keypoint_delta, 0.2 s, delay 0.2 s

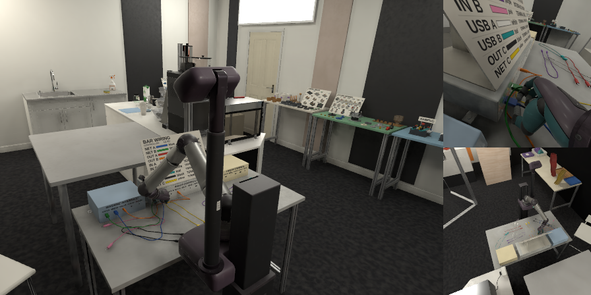R -321 864 1414, -22 89 40, 78 -9 62, 3, tips 14 34 107, 18 59 109, 7 45 62, -10 43 56, -22 42 51. Base. Camera 901, 1 34 94, 100 -4 0

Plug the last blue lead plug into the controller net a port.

R503500498503499502496500497t506525483i505476482m500500500r500499501l501500501 B500500500
